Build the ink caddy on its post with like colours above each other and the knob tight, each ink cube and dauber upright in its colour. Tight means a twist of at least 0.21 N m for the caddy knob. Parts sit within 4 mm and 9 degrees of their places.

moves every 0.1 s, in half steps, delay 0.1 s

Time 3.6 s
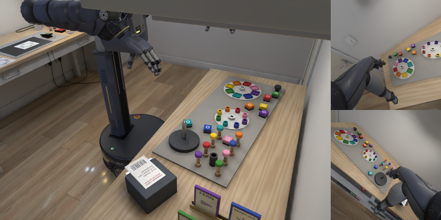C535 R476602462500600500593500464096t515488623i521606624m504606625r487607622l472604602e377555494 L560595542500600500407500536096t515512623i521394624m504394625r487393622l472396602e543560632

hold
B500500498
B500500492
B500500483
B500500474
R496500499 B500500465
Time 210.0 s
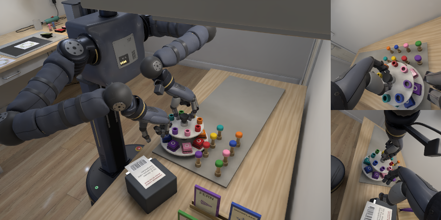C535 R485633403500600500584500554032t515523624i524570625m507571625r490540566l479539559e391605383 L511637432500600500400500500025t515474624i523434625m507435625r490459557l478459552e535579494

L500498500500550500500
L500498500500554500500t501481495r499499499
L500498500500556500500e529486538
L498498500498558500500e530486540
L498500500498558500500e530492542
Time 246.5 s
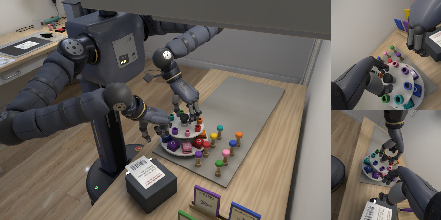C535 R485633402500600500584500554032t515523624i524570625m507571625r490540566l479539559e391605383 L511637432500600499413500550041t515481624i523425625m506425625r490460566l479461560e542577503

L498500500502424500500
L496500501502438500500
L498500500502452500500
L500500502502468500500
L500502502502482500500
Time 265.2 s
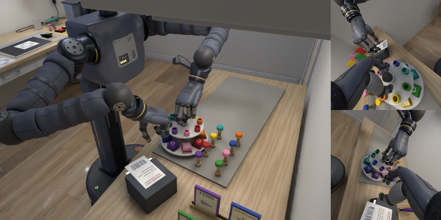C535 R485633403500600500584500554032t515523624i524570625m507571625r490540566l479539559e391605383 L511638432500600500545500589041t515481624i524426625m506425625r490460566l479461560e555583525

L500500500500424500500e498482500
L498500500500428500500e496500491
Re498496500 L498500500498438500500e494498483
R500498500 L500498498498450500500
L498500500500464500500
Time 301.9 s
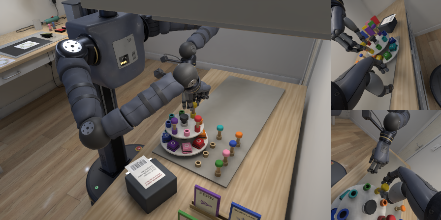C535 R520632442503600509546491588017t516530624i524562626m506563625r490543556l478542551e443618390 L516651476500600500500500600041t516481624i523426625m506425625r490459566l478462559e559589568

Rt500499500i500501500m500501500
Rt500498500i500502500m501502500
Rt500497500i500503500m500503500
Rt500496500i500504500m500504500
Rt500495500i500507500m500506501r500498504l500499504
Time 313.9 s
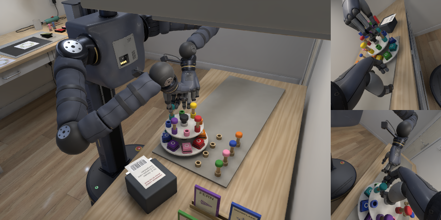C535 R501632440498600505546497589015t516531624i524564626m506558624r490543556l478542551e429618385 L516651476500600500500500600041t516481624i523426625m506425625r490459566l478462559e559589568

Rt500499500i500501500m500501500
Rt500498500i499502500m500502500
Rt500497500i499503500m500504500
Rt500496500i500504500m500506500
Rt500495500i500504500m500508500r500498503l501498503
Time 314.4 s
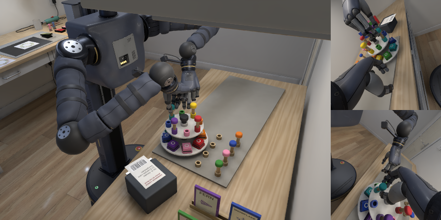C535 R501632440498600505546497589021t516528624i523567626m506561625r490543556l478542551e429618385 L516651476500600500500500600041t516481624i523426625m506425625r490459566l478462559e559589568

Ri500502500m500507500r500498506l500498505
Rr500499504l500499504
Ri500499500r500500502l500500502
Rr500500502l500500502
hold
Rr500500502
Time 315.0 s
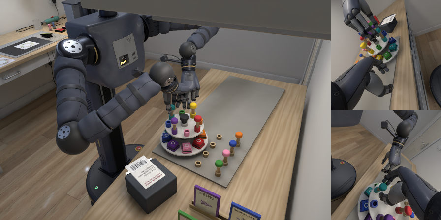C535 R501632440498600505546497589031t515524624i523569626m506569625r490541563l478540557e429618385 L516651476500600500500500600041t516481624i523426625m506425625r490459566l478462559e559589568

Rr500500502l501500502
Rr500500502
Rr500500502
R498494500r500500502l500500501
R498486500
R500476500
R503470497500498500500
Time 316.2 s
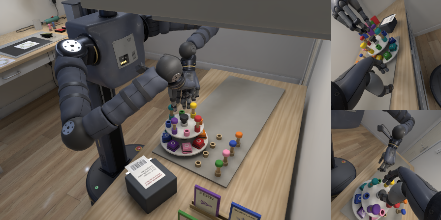C535 R508624430499600505539496592031t516524624i524569626m506569625r490540566l479539559e435613386 L516651476500600500499500600041t516481624i523426625m506425625r490459566l478462559e559589568

R550500425500482498500
R551502427500484498500
R550508431498484498500
R551514437498486498500
R550522441500488498500
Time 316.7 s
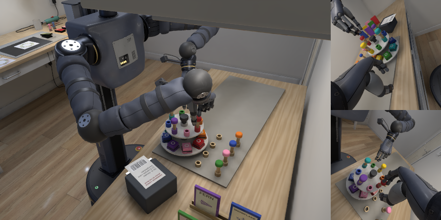C535 R522626411499600505525495597031t515524624i524569626m506569625r490540566l479539559e448609389 L516651476500600500499500600041t516481624i523426625m506425625r490459566l478462559e559589568

R543532445500490498500
R533540449498490498500
R527544455498492498500
R526546459498494498500
R528548461498496498500
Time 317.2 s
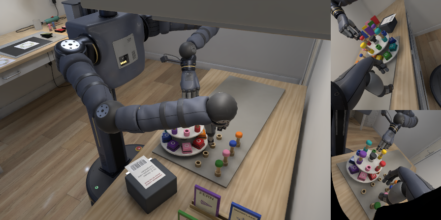C535 R531636398500600505516495599031t515524624i524569626m506569625r490540566l479539559e458605394 L516651476500600500500500600041t516481624i523426625m506425625r490459566l478462559e559589568

R528546463498496498500
R525546466498496498500
R518544471500496498500
R511538483
R505532493498498500500
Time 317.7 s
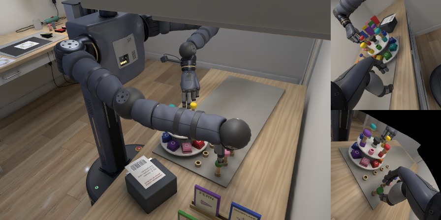C535 R536648390501600505513495599031t515524624i524569626m506569625r490540566l479539559e471600404 L516651476500600500499500600041t516481624i523426625m506425625r490459566l478462559e559589568

R502528498
R500524500
R500520498
R500514500
R500506502
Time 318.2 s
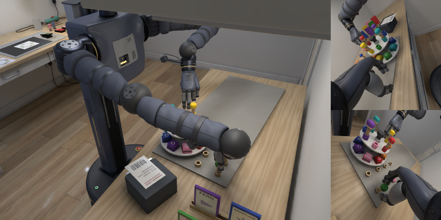C535 R536654390500600505512495599031t515524624i524569626m506569625r490540566l479539559e474600407 L516651476500600500500500600041t516481624i523426625m506425625r490459566l478462559e558589568

R500502500
hold
hold
Rt500505500i500494500m500496500
hold
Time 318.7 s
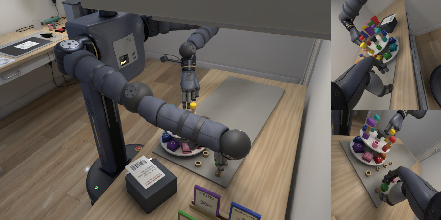C535 R536654390500600504512496599029t515525624i524568626m506569625r490540566l479539559e474600408 L516651476500600500500500600041t516481624i523426625m506425625r490459566l478462559e559589568

Rt500505500i500494500m500496501
Rt500504500i500494499m500496500
Rt500499500i500499500m500495500
Rm500495500
Rt501500500m500495500
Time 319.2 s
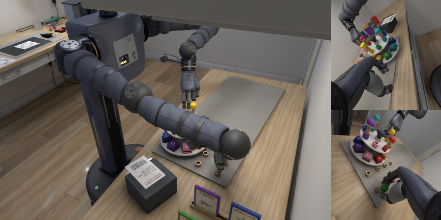C535 R536654390500600504513496599021t514527625i524563626m506562625r490540566l479539559e474600408 L516651476500600500500500600041t516481624i523426625m506425625r490459566l478462559e559589568

Rt501507499i500496499m500499499
Rt501513497i499494498m500498498r500500497l500500498
R500498500t500511498i499495499m500499499
R500492500t501510497i499495498m500497498r500500497l501500497
R500482502t501511497i499493498m500496498r500500497
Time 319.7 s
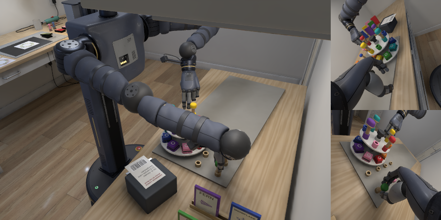C535 R536654390500600504513496599018t514530624i524563626m506562625r490540563l479540557e474599407 L516651476500600500500500600041t516481624i523426625m506425625r490459566l478462559e559589568

R498470500t501511497m500495498l501501498
R497462503r500500497l500500498
R494454512l500500498
R489446523r500501497l500500498e456510461
R485436532e454506461
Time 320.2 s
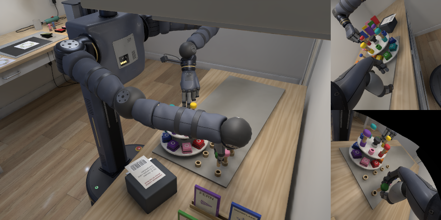C535 R535643392501600504513496599017t514530624i524562625m506561625r490541559l479540554e467601400 L516652476500600500500500600041t516481624i523426625m506425625r490459566l478462559e558589568

R482426537t502513497i499492498r500501497l500501498
R482420539t502515496m500495498r500501498
R482418537t502516495i498491497m499494497
R482420539r500501499l500501499e481472482
R481426541r500501499e479470482
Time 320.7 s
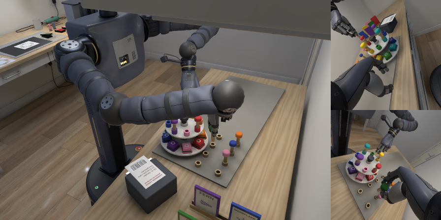C535 R531622402501600504512496599016t514531624i524562626m506560624r490542557l478541552e459598394 L516651476500600500500500600041t516481624i523426625m506425625r490459566l478462559e558589568

R475444553m500494498e478488485
R470462564e476506485
R469480569t502513496m500495498
R467494571t502515496i499490497m500494498
R466500574
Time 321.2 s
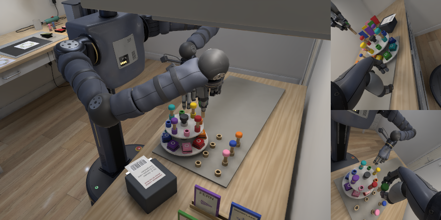C535 R523613419501600504513496599016t514531624i524562625m506561625r490543556l478542551e453599390 L516651476500600500500500600041t516481624i523426625m506425625r490459566l478462559e558589568

R463502572
R463502570t502515495
R465504570
R467504569t501510497i498493498m500497498
R469506562t502512497i498492497m500496498
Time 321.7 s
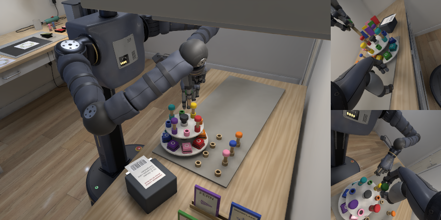C535 R514614438501600504513496599016t514531624i524562626m506560625r490543556l478542551e450605389 L516651476500600500500500600041t516481624i523426625m506425625r490459566l478462559e558589568

R476516547t502514496i498491497m500495498
R484528528t502512496i498492497m500496498e487514499
R492534512t502510497i499493498m500497499
R498532502
R500532500
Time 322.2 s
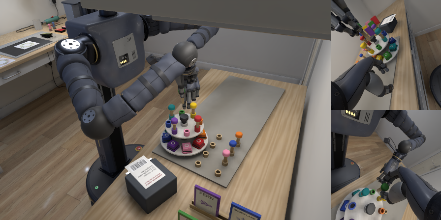C535 R510621445500600504513496599016t514530624i524562625m506561625r490543556l478542551e447609389 L516651476500600500500500600041t516481624i523426625m506425625r490459566l478462559e559589568

R500530500
R500526500
R500518500
hold
hold
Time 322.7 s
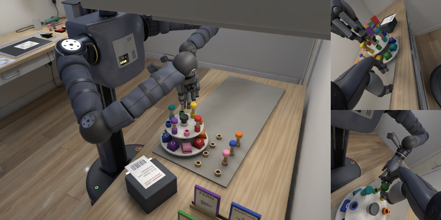C535 R510626445500600505513495599016t514530624i524562625m506561625r490543556l478542551e445612389 L516651476500600500500500600041t516481624i523426625m506425625r490459566l478462559e559589568

hold
R500500500
R500502502498500500500
R500502502498500502500
R498502502498500502500
R499502504498500502500
R501500504497500503500
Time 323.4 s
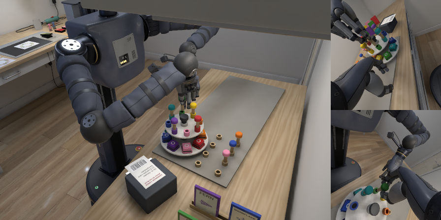C535 R510627446499600503513497599016t514530624i524562625m506561625r490543556l478542551e446612389 L516651476500600500500500600041t516481624i523426625m506425625r490459566l478462559e559589568

R500500502
R500502502498500502500
R500502502498500502500
hold
R500500500
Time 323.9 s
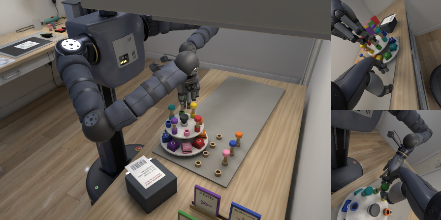C535 R510627446497600501513499599016t514530624i524562625m506561625r490543556l478542551e448611390 L516651476500600500500500600041t516481624i523426625m506425625r490459566l478462559e559589568

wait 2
Ri498492498
hold
R500500500498500502500
R500502500
hold
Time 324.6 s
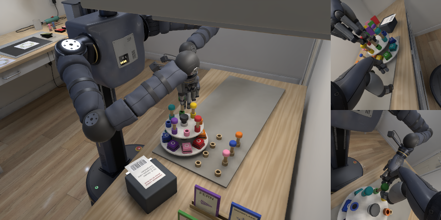C535 R510627446496600501513500599016t514530624i524562626m506561625r490543556l478542551e448611390 L516651476500600500500500600041t516481624i523426625m506425625r490459566l478462559e559589568

hold
R498500500498500502500
hold
R500502500
R500504500498500500500
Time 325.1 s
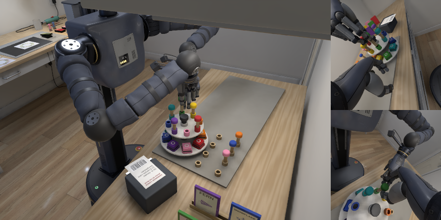C535 R510628446495600500513501599016t514530624i524562626m506561625r490543556l478542551e448611390 L516651476500600500500500600041t516481624i523426625m506425625r490459566l478462559e559589568

R502508500
R502510500
R500510500
R500506500
R500504500
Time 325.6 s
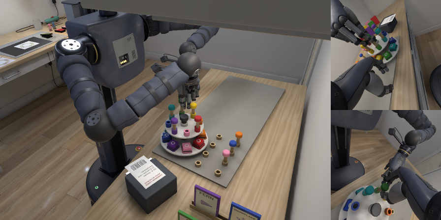C535 R510630446494600499513502599016t514530624i524562626m506561625r490543556l478542551e448612390 L516651476500600500500500600041t516481624i523426625m506425625r490459566l478462559e559589568

hold
hold
hold
R500502500
R500504502t501510498i498491497
R498508500
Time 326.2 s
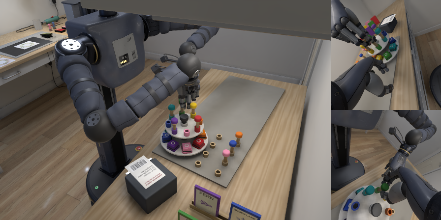C535 R510631446495600499513502599016t514530624i524562626m506561625r490543556l478542551e448612390 L516651476500600500500500600041t516481624i523426625m506425625r490459566l478462559e559589568

R498512500500500502500
R498510500
R500506500
R500504500
hold
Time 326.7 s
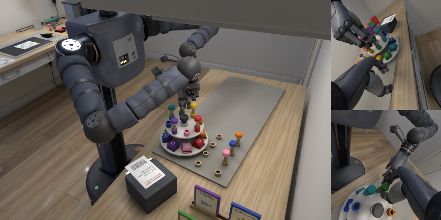C535 R510633446494600499513501599016t514530624i523562625m506561625r490543556l478542551e448613391 L516651476500600500500500600041t516481624i523426625m506425625r490459566l478462559e559589568

hold
hold
Rt501505499i500496499m500499500
Rt500501500i500499500m500499500
Rt500499500i500502500m500502500
Rt500497500i499503500m500503500
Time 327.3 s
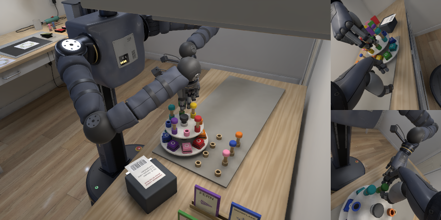C535 R510633446494600499513501599019t514528625i524563626m506561625r490543556l478542551e448613391 L516651476500600500500500600041t516481624i523426625m506425625r490459566l478462559e559589568

Rt500496500i499504500m500504500
Rt501495500i500506500m500506500r500499502l500499501
Rt501497500m500505500r500497503l500499503
Rt501499500m500504500r500498506l500499503
Rr500499504l501499506
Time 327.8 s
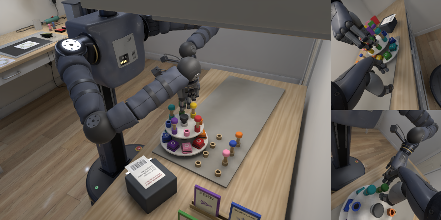C535 R510633446494600499513501599030t515524624i523570626m506568625r490540559l478541554e448613391 L516651476500600500500500600041t516481624i523426625m506425625r490459566l478462559e559589568

Rr500500503l501499505
Rr500500502
Rr500500502
Rr500500502l500500501
Rr500500502
Rr500500502l500499501
R500496500
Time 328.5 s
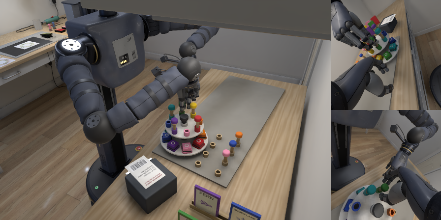C535 R510633446494600499513501599031t515524625i523570626m506569625r490540565l479539559e448613391 L516651476500600500500500600041t516481624i523426625m506425625r490459566l478462559e559589568

R498490500
R498482498
R500472498
R505466495500502500500
R510468490500504500500
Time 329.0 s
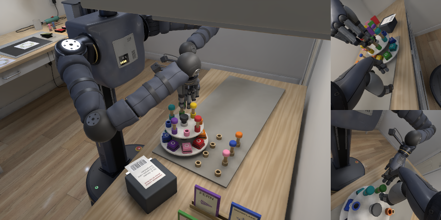C535 R510627446494600499513501599031t515524625i523570626m506569625r490540566l479539560e449611390 L516651476500600500500500600041t516481624i523426625m506425625r490459566l478462559e559589568

R519478477502510500500
R533492457502516498500
R546500440501520496500
R552500431501524496500
R554500430501526496500e499486494
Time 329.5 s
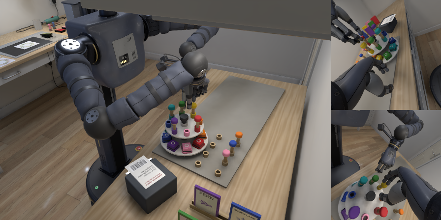C535 R520625433496600502528500596031t515524625i523570626m506569625r490540566l479539560e449608390 L516651476500600500500500600041t516481624i523426625m506425625r490459566l478462559e559589568

R550500433501526496500e501484496
R546506434501524496500
R545516436501520496500
R541530445501518496500
R539538454499516496500
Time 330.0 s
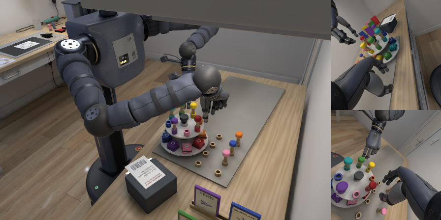C535 R532628417500600504547497588031t515524625i523570626m506569625r490540566l479539560e450607390 L516651476500600500499500600041t516481624i523426625m506425625r490459566l478462559e558589568

R534542459500512498500
R531544464500510498500
R527546467500508498500
R527548465500508498500
R525546466500508498500
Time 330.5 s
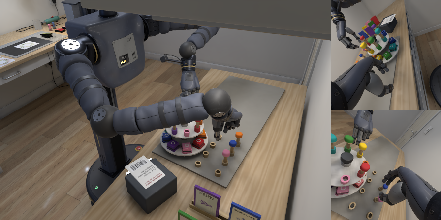C535 R540640406501600504555496583031t515524625i523570626m506569625r490540566l479539560e454610393 L516651476500600500500500600041t516481624i523426625m506425625r490459566l478462559e559589568

R522542470500506498500
R515538478498504498500
R508534488
R502528498
R500524500
